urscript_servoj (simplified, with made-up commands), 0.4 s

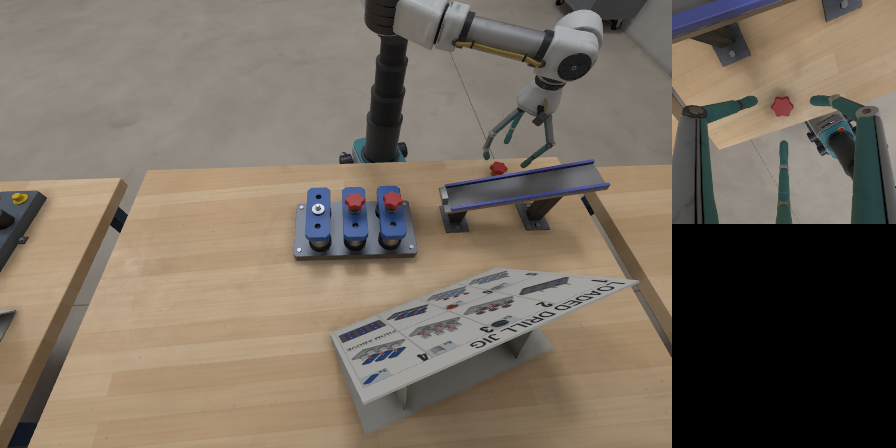R joints 81 6 -88 57 -98 86 27, 601 89 84, 0 0 -100, -91 -42 0, 91, tips 0 -52 199, 45 25 200, -45 26 200. Torso joints 429. Base. Camera 1068 -494 679, -53 12 -84, 26 96 -3
servoj([1.4184, 0.0973, -1.5391, 0.9936, -1.7171, 1.5000, 0.4628])
rq_move(123)
set_thumb([0.000, -0.052, 0.199])
set_index([0.045, 0.025, 0.200])
set_middle([-0.045, 0.026, 0.200])
set_torso([0.429])
set_base([0.000, 0.000, 0.0000])

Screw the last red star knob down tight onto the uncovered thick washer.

servoj([1.3928, 0.0929, -1.5495, 0.9850, -1.7310, 1.4674, 0.4224])
set_index([0.045, 0.026, 0.199])
set_middle([-0.044, 0.026, 0.200])
set_base([0.000, 0.000, 0.0002])
